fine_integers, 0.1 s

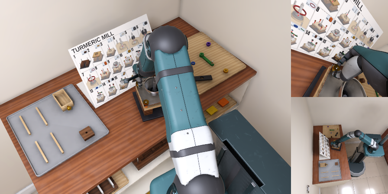R -96 -605 102, -1 0 -100, -26 -96 0, 9, tips 15 29 124, 15 63 126, 7 43 70. Base. Camera 261 133 1029, -29 -55 -78, -88 48 -1
-9584,-60498,10227,31128,-4172,-96,879,1498,2942,12436,1511,6299,12581,686,4343,7041,0,0,0

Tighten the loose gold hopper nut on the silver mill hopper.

-9511,-60532,10243,31132,-4161,-76,1550,1375,2425,12435,1614,6759,12582,684,4339,7004,3,0,2
